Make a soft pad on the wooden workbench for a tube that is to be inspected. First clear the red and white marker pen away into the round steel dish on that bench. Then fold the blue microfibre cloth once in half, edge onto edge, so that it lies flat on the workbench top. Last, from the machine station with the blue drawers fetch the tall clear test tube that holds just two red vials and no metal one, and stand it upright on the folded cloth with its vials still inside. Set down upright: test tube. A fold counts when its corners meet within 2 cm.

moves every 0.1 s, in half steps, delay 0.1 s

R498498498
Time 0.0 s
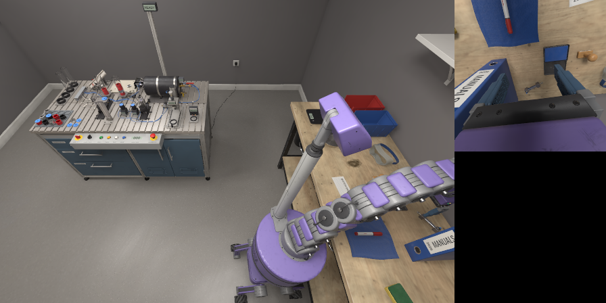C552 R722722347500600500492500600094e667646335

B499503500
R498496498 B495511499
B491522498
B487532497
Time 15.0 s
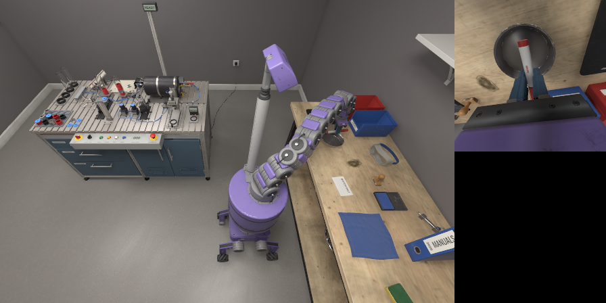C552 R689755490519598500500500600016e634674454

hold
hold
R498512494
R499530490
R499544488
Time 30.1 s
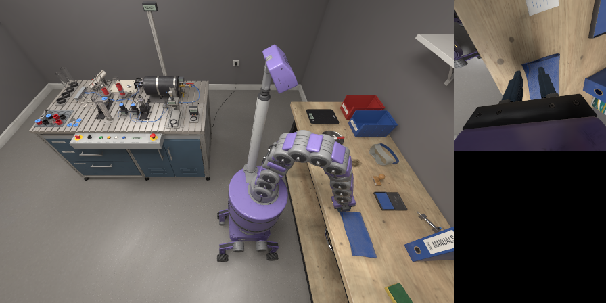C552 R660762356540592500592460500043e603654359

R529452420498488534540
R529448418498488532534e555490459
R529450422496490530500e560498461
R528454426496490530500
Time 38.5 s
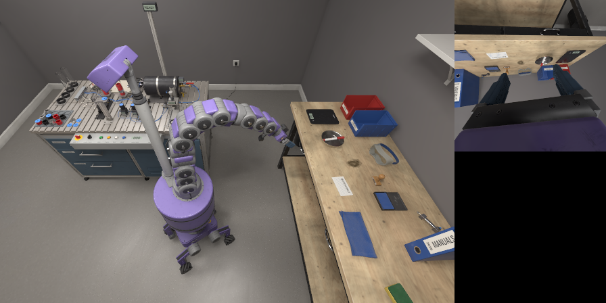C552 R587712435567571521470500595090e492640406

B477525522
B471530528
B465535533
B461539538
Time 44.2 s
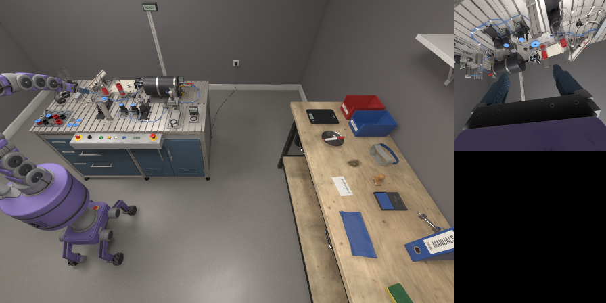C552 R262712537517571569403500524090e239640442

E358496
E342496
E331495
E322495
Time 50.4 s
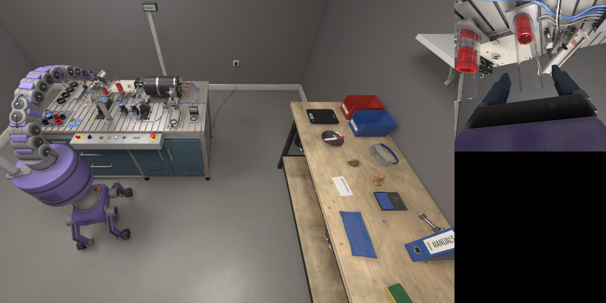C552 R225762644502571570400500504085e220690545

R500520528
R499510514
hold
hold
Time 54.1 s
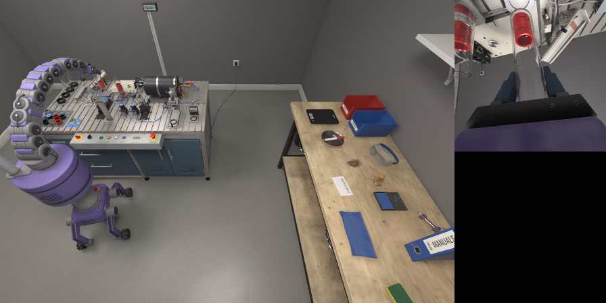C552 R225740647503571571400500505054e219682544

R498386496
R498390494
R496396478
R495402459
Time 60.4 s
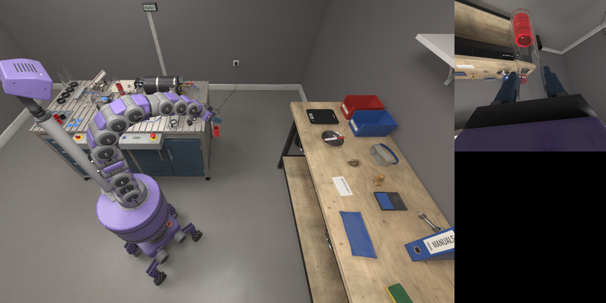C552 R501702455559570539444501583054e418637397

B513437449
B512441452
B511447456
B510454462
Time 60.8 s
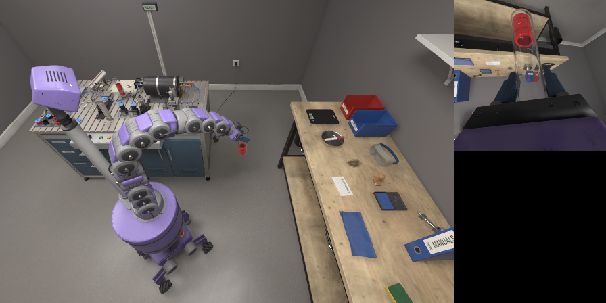C552 R535702422564570531457500590054e444637378

B508461468
B506469475
B505478483
B503488490
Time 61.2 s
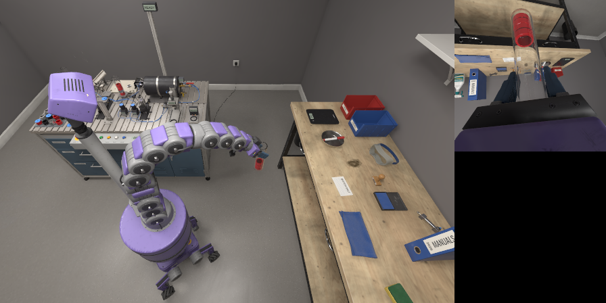C552 R552702401566570525464500593054e456636366

B502495495
B505495494
B511490488
B519482481
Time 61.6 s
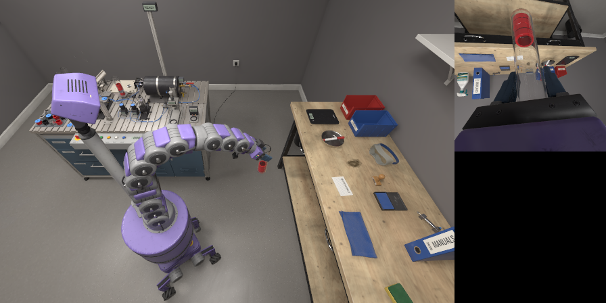C552 R555702400567570523466501594054e461636364

B525474473
B531469466
B536464461
B540460456
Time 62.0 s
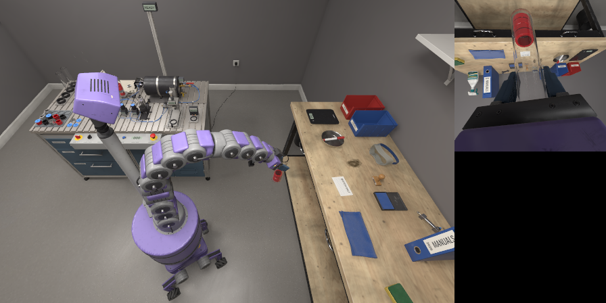C552 R578702381569570517475501597054e482637353

B543457452
B546455448
B548452446
B549451445
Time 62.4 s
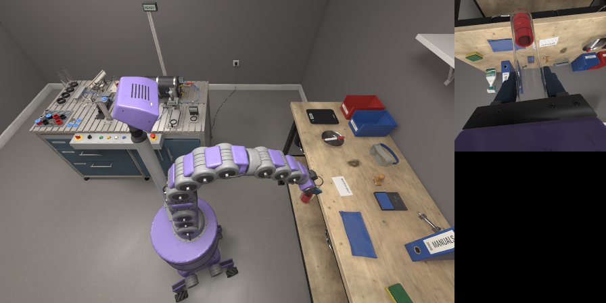C552 R613702345571570505493501600054e509637337

B548451446
B547452447
B545454450
B542458453
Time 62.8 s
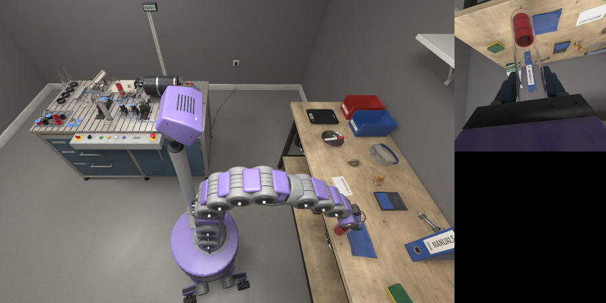C552 R639702307571571494508501600054e535637316

B538462457
B534467462
B529472469
B522478475
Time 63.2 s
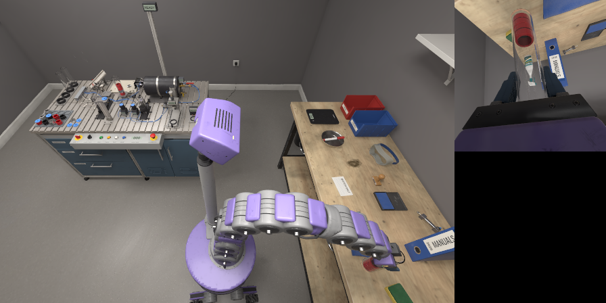C552 R651702281570571487518500598054e552636298

B516484482
B509491490
hold
hold
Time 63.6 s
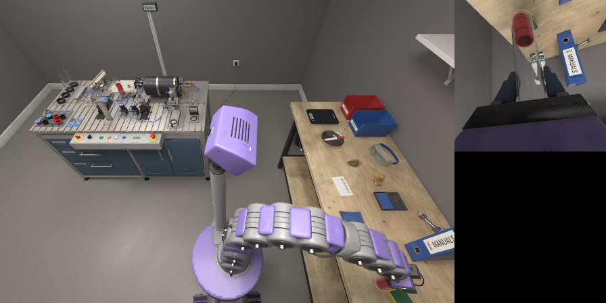C552 R655702271569571484522501598054e556636293

hold
E500510
E501526
E501538
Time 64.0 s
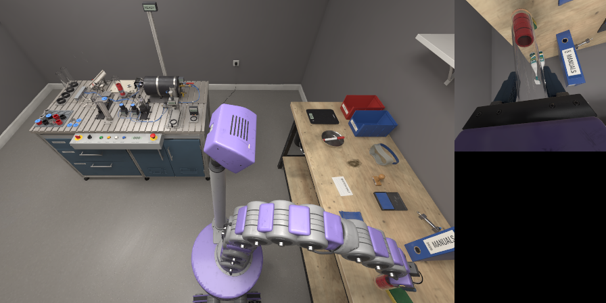C552 R655702272569570484522501598054e556637293

E501532
hold
hold
hold
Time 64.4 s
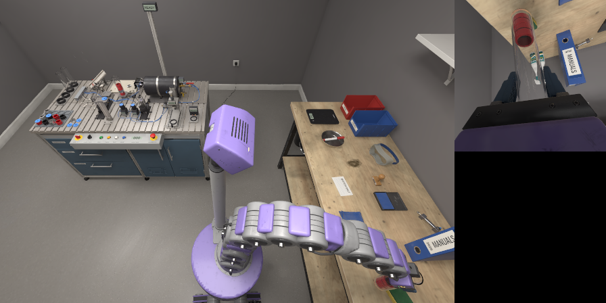C552 R655702272569570484522501598054e556637293

hold
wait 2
R498504518500496500500
R498510540500492500500
R499518566500488500500
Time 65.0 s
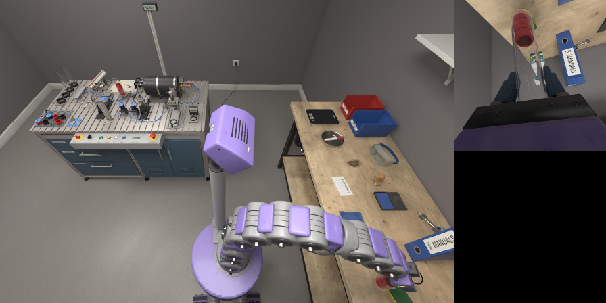C552 R655703276570570486519501598054e556637294

R499524583500484500500
R500528595500480500500
R500528597502480500500
R500528597502480500500
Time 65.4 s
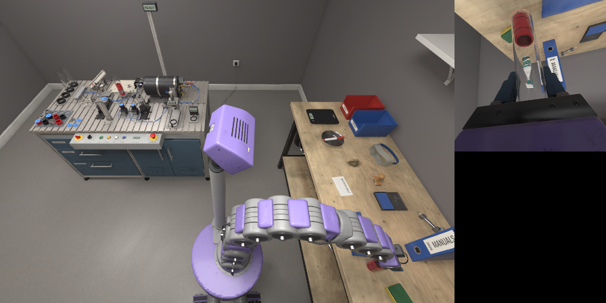C552 R656709293571570494508501600054e557639301

R499530599502478502500
R499530599500478502500
R500528597500480500500
R500526593502482500500
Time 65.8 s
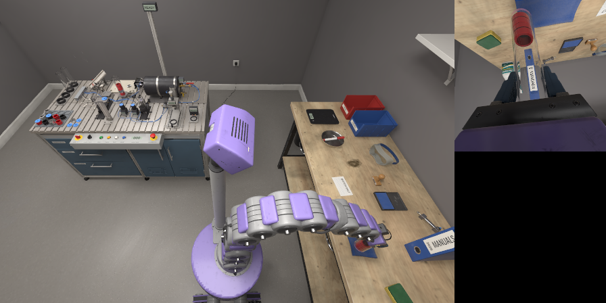C552 R656716314570571504493501600054e560642308

R499522583502482500500
R499516563502486500500
R498510540500490500500
R498504520
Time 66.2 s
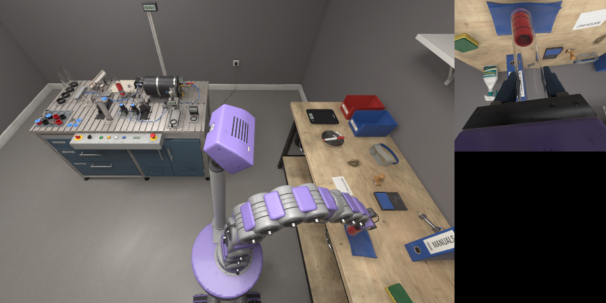C552 R656721330570571513482500598054e563644313

hold
hold
hold
hold
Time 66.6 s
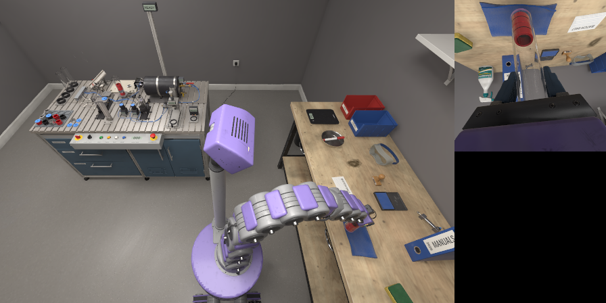C552 R656722332569571513481500598054e564644313

hold
R499496494
hold
hold
R498496496
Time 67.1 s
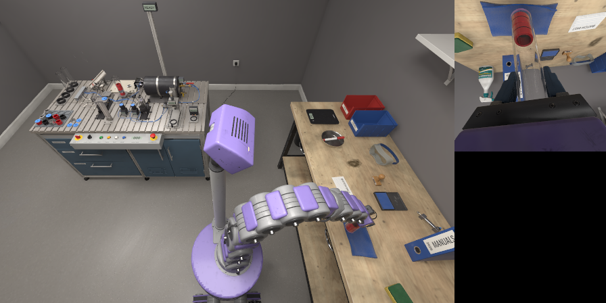C552 R657722332569571513481500598054e564644313

hold
R500498498
R512504499
R530512499502502500500
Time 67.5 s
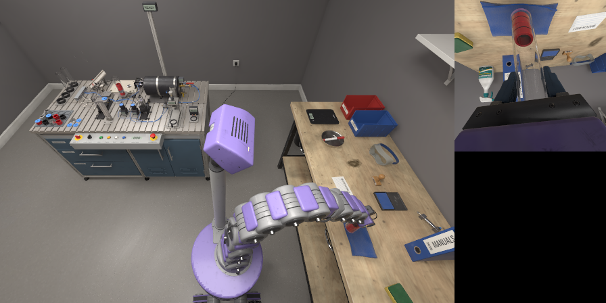C552 R659723331569571513481500598054e565645313

R554522496
R570530496
R568546497500502500500
R558554498500504498500
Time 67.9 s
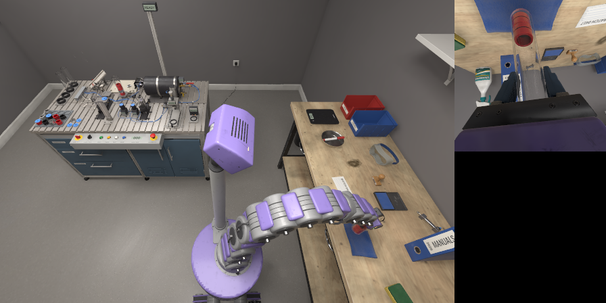C552 R672730331569571513482500598054e579651314

R532554497
R512542497
R498524496
hold
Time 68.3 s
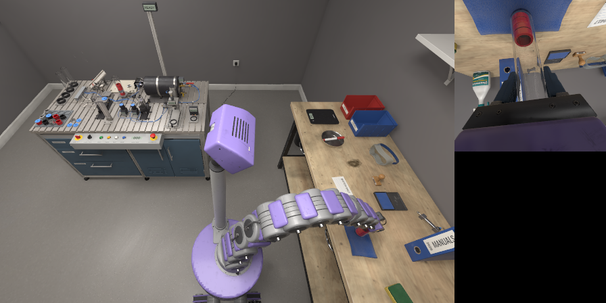C552 R677740331570571512483500599054e586658316

hold
hold
R498498498
R498500498
R498504498
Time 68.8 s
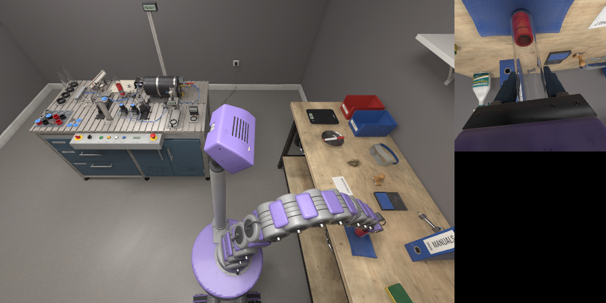C552 R677740331570571512483500599054e587658316

R498504498
R498504498
R498504498
R498506496
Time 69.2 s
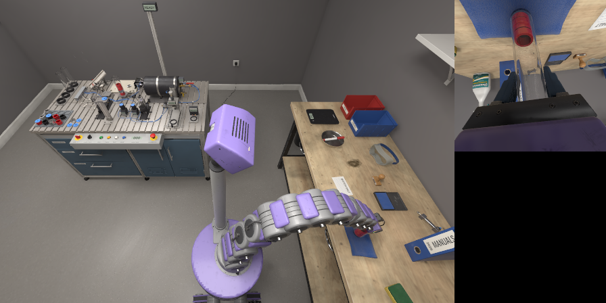C552 R677742331570571512483500599054e587659316

R498506496
R498504498
R498504498
R498504498
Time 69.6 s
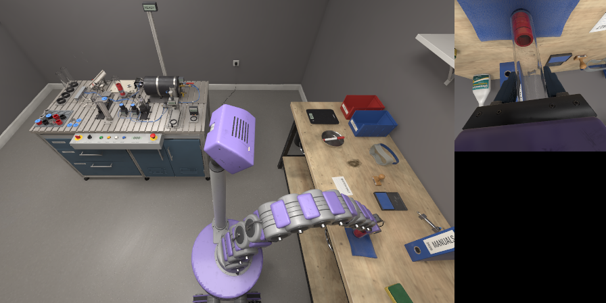C552 R677744331570571512483500599054e588660316

R498496498
R500494496
hold
hold
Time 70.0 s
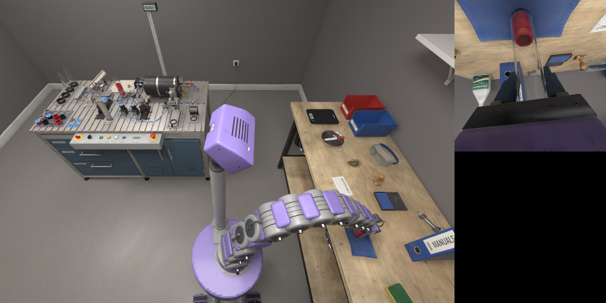C552 R677744331570571512483500599054e588660315

hold
hold
R498496498502500500532
R496494496
R485484496500500500500
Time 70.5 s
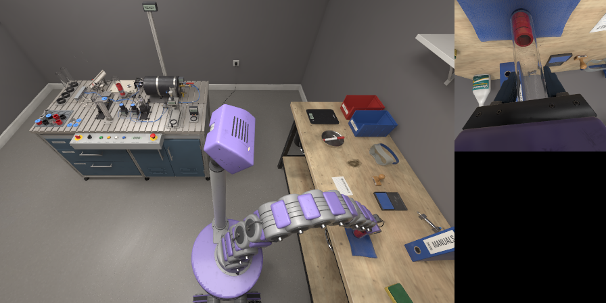C552 R677744331570571512483499599060e588660315

R471468493
R455448491
R442436488
R436426487
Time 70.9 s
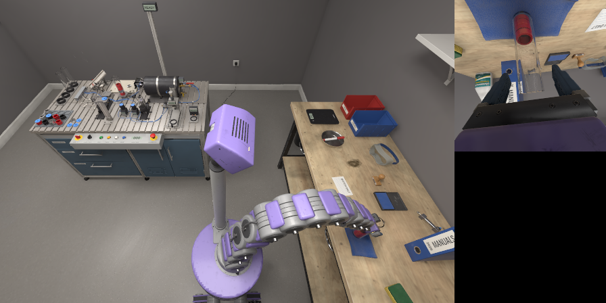C552 R668734329570570512483500599086e577652313

R434426487
R438428489
R443436490
R457448491
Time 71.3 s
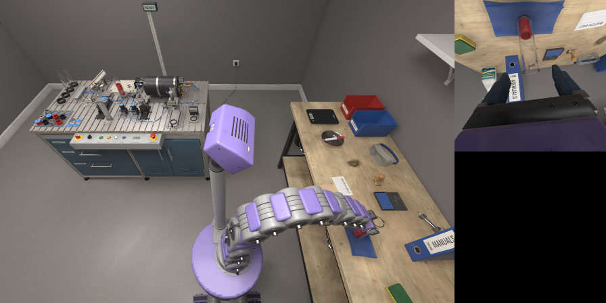C552 R656721327570570512483500599086e561643310

R469464493
R483482496
hold
hold
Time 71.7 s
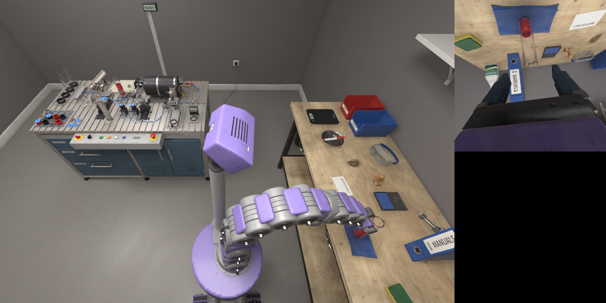C552 R651715326570571512483499599086e556640309

hold
R498496498
hold
R498496500
R496496500
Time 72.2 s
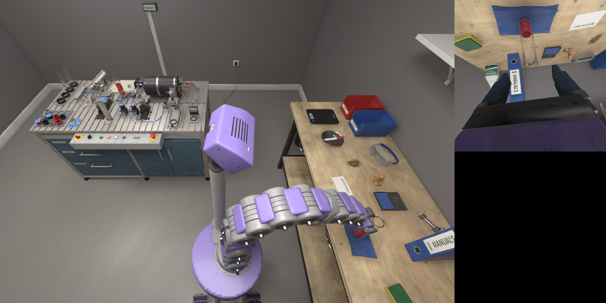C552 R651715327570571512483499599086e556640309

R496496500
hold
hold
hold
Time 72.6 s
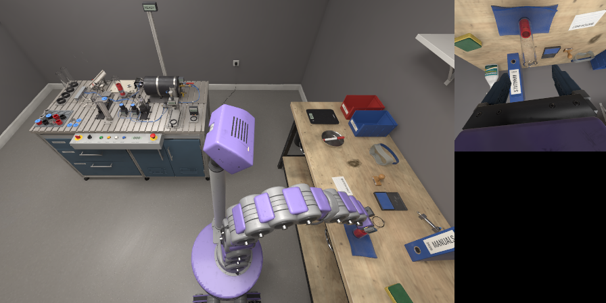C552 R651715327570571512483499599086e556640310

hold
hold
hold
hold
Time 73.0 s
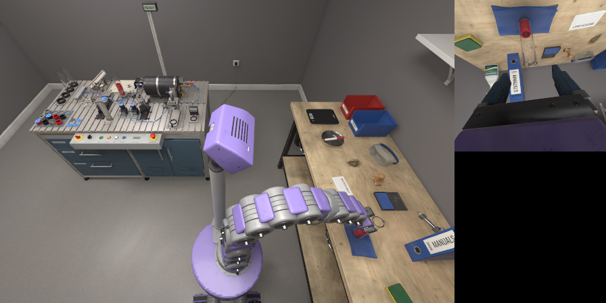C552 R651715327570571512483499599086e556640310

hold
hold
hold
hold
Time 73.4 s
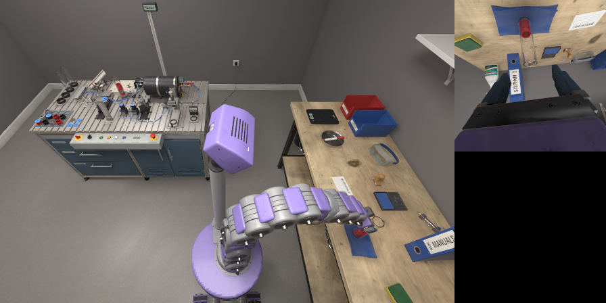C552 R651715327570571512483499599086e556640310

done
